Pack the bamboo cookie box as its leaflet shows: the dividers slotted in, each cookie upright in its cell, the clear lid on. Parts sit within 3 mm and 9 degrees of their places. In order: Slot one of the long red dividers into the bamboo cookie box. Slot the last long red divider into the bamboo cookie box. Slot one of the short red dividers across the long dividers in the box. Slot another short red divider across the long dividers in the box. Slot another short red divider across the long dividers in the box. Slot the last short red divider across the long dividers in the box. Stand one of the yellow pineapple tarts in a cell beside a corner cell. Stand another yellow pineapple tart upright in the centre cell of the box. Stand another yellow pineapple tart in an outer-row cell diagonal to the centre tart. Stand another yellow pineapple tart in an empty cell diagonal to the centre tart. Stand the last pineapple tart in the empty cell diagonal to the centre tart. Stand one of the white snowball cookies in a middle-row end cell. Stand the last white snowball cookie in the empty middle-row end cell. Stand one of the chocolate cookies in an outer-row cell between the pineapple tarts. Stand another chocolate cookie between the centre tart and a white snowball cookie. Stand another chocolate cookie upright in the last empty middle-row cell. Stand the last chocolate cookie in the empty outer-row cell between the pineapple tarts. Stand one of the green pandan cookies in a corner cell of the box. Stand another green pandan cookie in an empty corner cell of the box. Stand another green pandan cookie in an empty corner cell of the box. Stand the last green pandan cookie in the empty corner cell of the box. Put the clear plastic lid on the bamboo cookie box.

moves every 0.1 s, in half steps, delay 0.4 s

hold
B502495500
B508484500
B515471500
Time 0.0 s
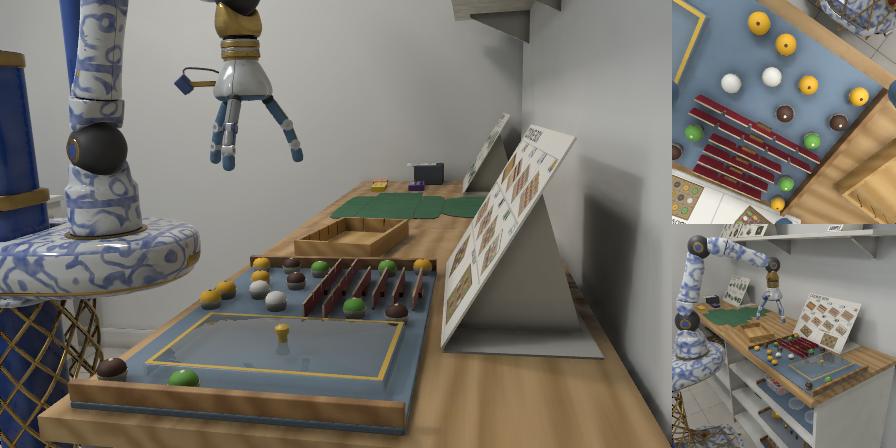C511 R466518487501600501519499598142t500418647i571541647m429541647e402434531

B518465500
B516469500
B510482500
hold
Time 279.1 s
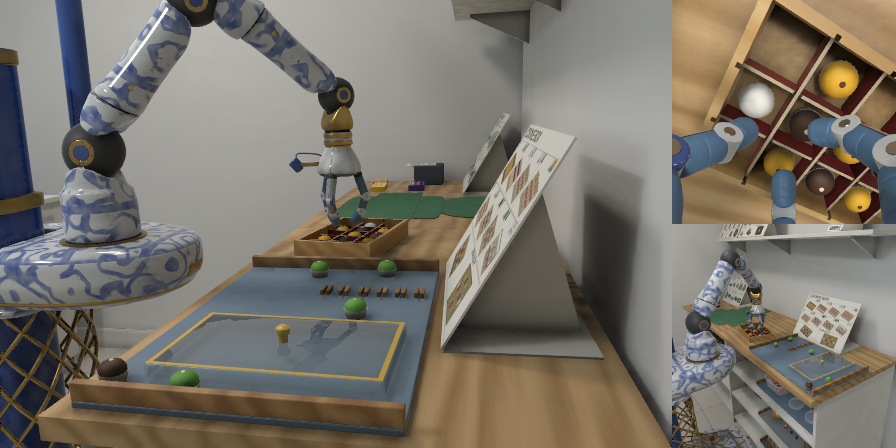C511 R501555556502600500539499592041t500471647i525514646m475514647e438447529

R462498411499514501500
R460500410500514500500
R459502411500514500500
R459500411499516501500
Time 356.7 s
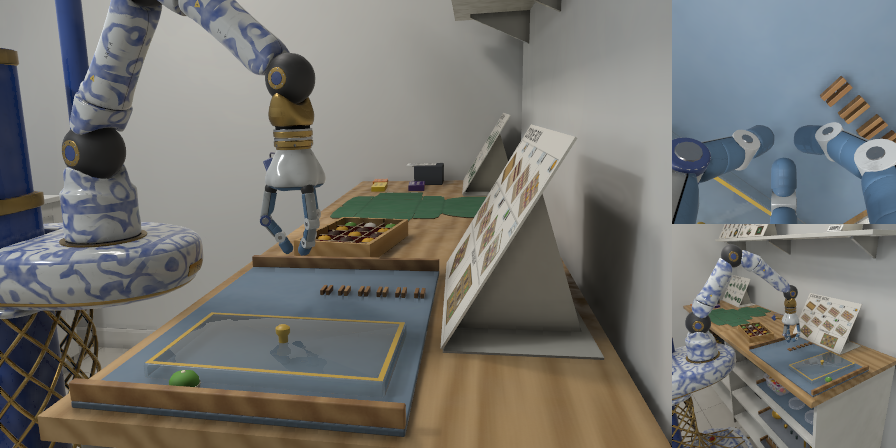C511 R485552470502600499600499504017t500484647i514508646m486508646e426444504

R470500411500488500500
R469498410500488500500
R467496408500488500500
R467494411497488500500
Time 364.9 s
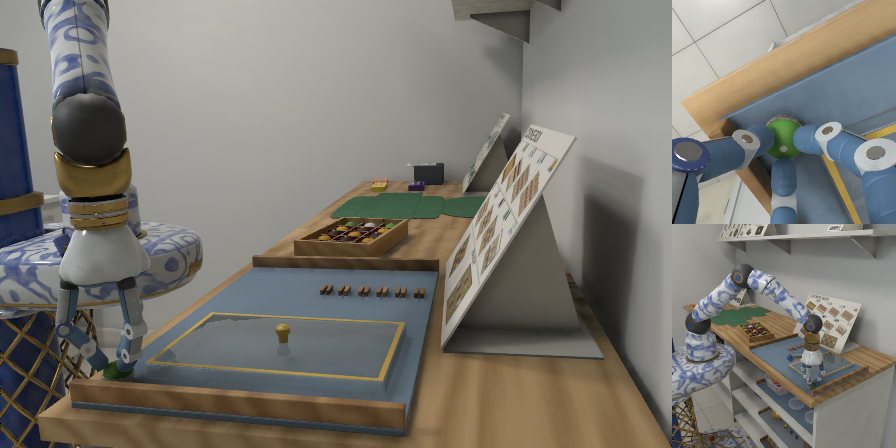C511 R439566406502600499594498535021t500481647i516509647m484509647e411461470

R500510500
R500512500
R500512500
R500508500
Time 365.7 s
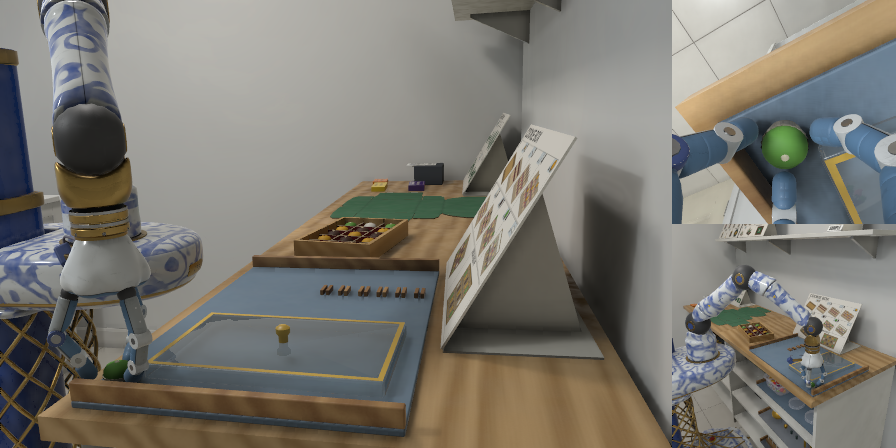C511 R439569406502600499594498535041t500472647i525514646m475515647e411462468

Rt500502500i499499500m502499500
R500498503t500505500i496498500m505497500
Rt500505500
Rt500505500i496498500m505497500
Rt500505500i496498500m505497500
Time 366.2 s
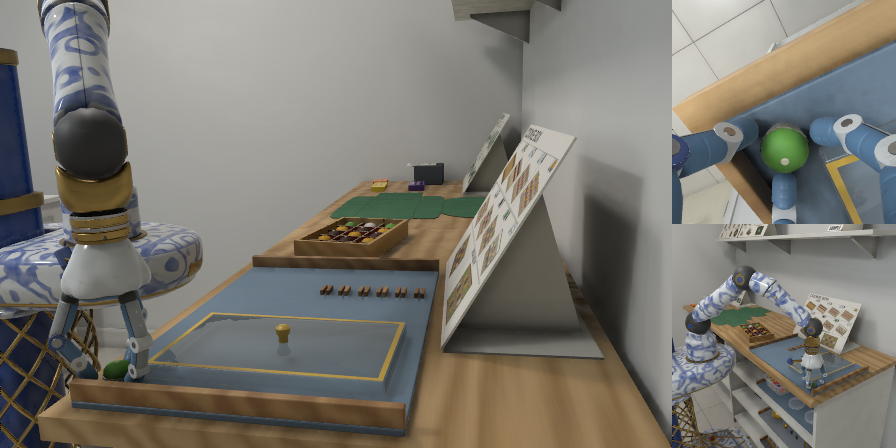C511 R439569406502600499594498535041t500472647i525514646m475515647e411462468

Rt500503500i496497500m503498500
Rt500502499i498498499m504498498
R500500500t500505497i494496497m508495496
Rt500507497i492495496m510494495
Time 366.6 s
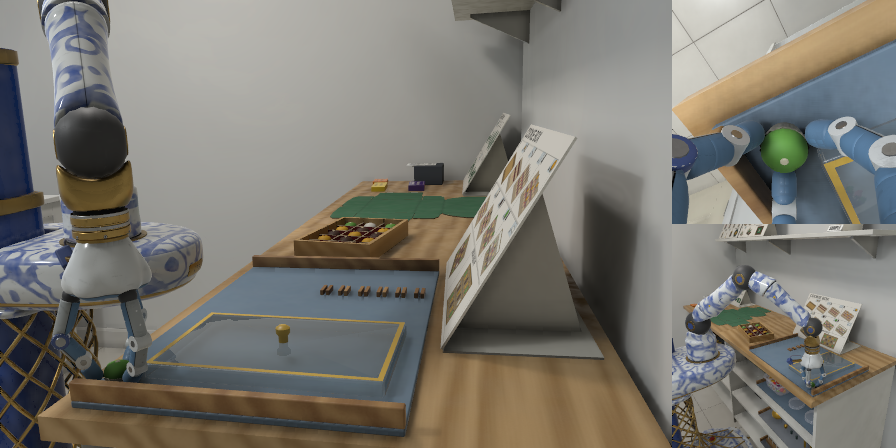C511 R439569406502600499594498535031t500477647i521512647m480512647e411462469

Rt500506498i493497497m507495497
hold
hold
R500492500m507496497
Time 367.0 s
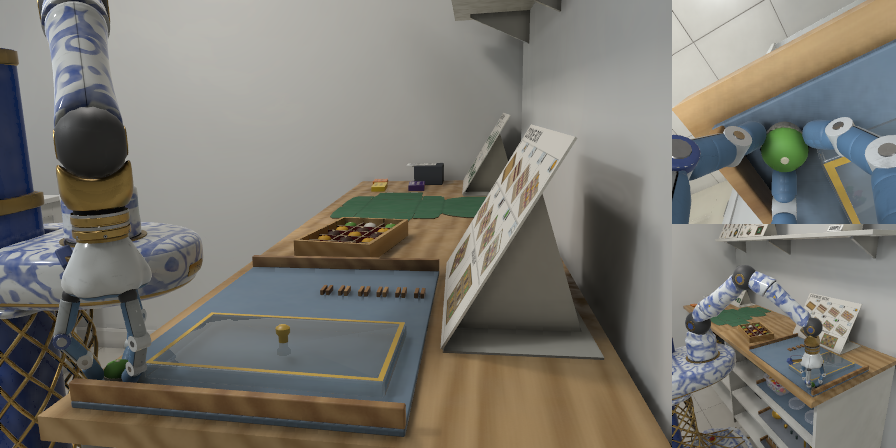C511 R439569406502600499594498535029t500478646i520511646m481511647e411462469

R500484500
R500474500
R500468506
R505462521
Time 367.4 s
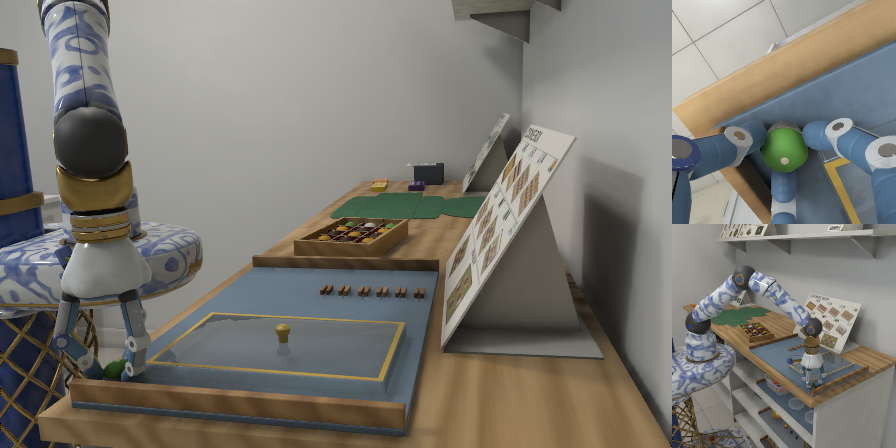C511 R439569406502600499594498535029t500478647i520512646m481511647e411462469

R510458536
R518458551
R523462564
R528470576
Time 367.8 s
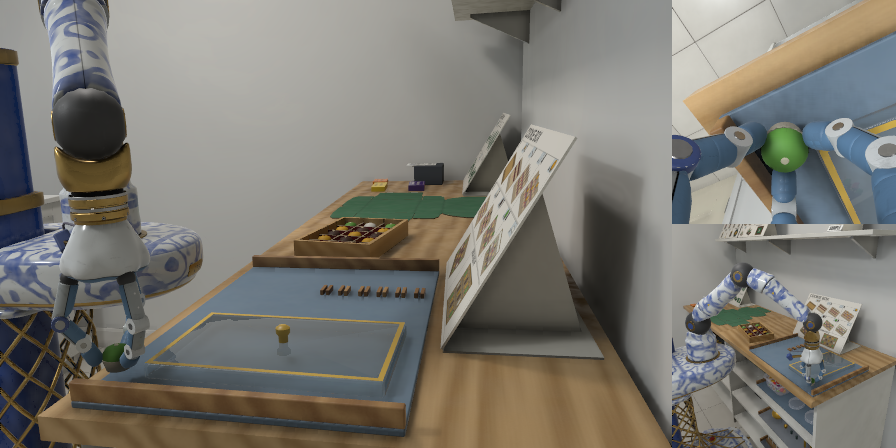C511 R439562408502600499594498535029t500478647i520512646m481511647e410458472

R530480586t500507497i493495496m509495496
R530490592
R530496595i493495497
R532498593m508495496
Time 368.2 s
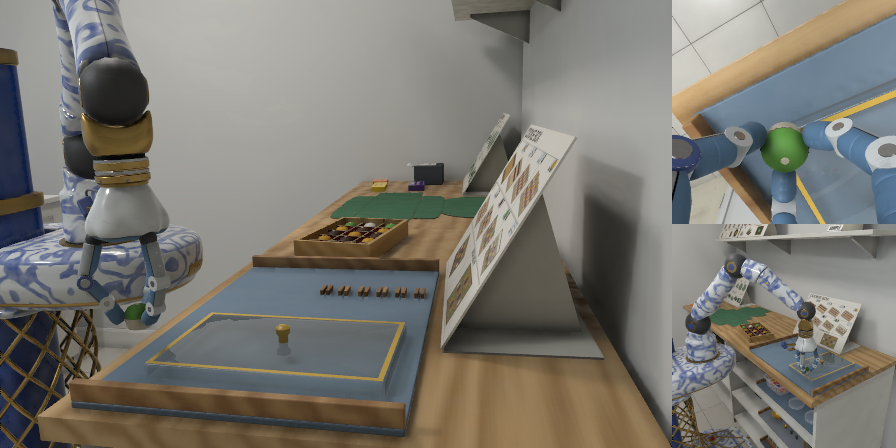C511 R444555421502600498594498535029t500478647i520512646m481511647e410449482

R533498592501498501500
R533500589
R533502589
R530502589
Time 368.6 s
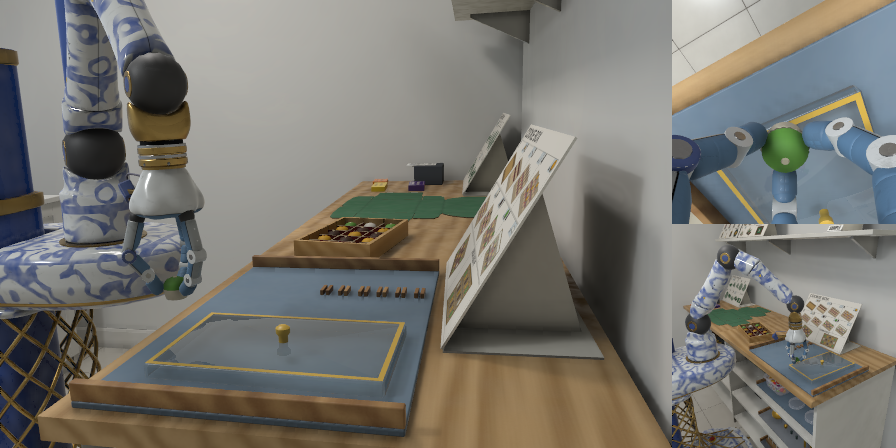C511 R450553441502600498594499535028t500479646i520511646m481512647e411442494

R529502593
R529500593
R530500592
R530500592
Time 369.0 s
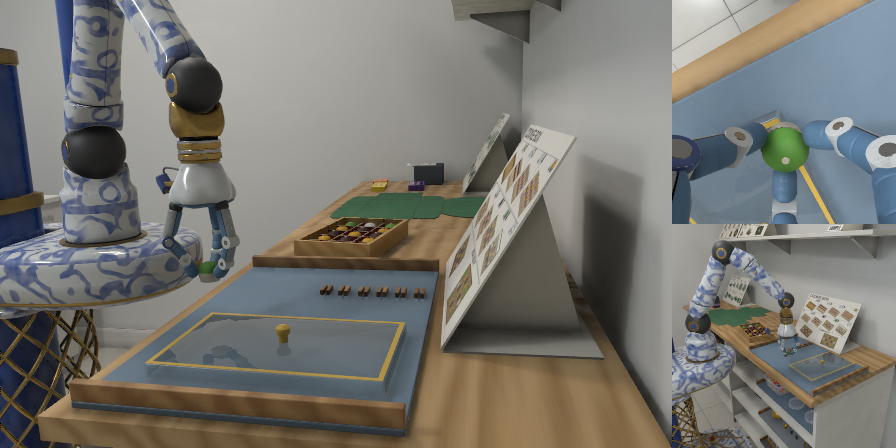C511 R457554459502600498593499536028t500479646i520511646m481511646e411439503

R532500593
R532500593t500506498i492496497
R533500592501498499500
R531498590
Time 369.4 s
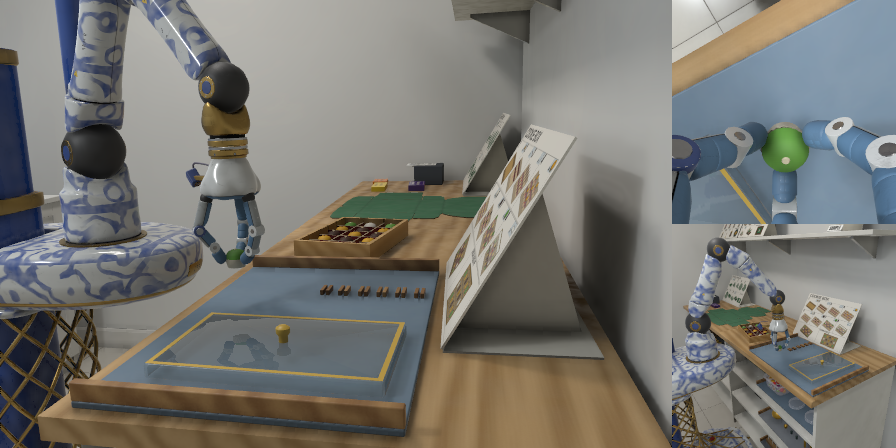C511 R463554479502600498593499536028t500479646i520511646m481511646e411436511

R530498589
R529498591
R530498592
R529498591
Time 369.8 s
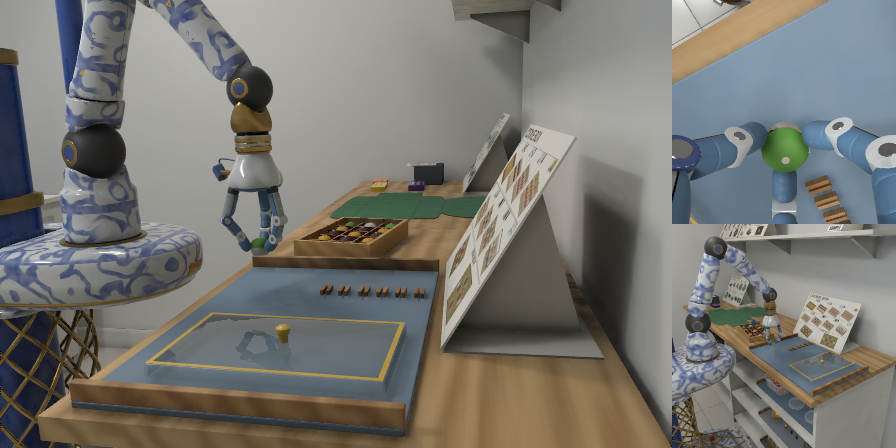C511 R470554498502600498593499537028t500478646i520511646m481511646e413435517

R530498592
R531498590
R531500588503498500500
R530500589
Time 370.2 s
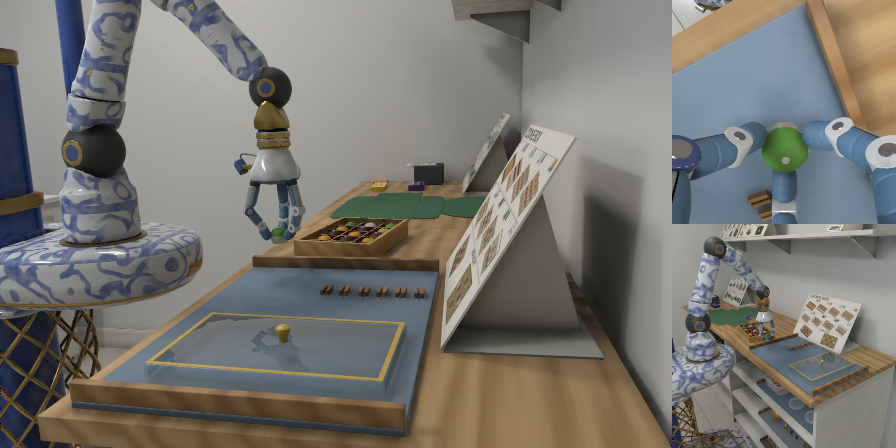C511 R476553518502600498593499537028t500478646i520511646m481511646e415436522

R529498591
R526502588
R522508580
R517522561
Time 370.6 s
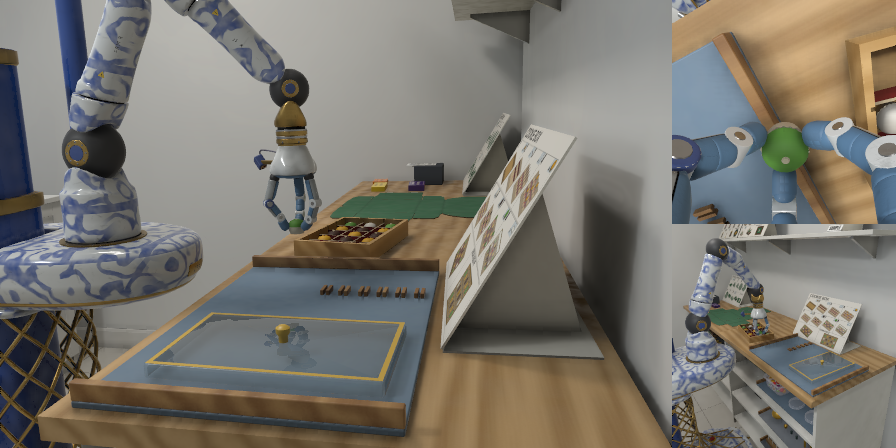C511 R483553537502600499593499537028t500478646i520511646m481511646e421438526

R514536545m507495497
R510538525
R506534514
R502526507
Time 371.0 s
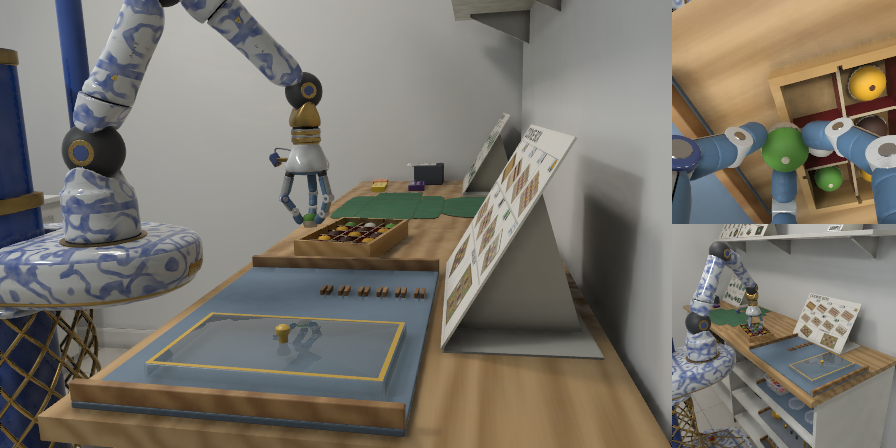C511 R488555553502600499593499537028t500478646i520511646m481511646e428441531

R502518504
R501508501
hold
hold
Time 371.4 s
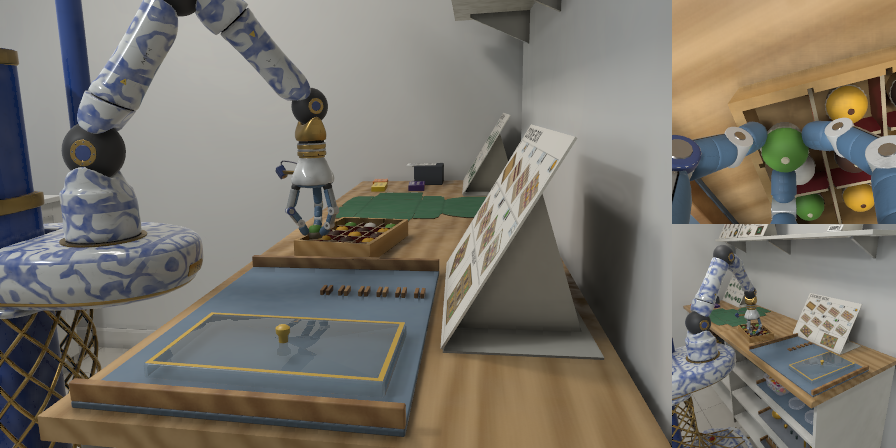C511 R489563557502600499593499537028t500478646i520511646m481511646e434444533

R499500499i493497497m506496497
R497500497t500504498i494498498m505497498
R496500499i496499499m503497499
R494500500t500503499i497499499m503498499
Rt500502499
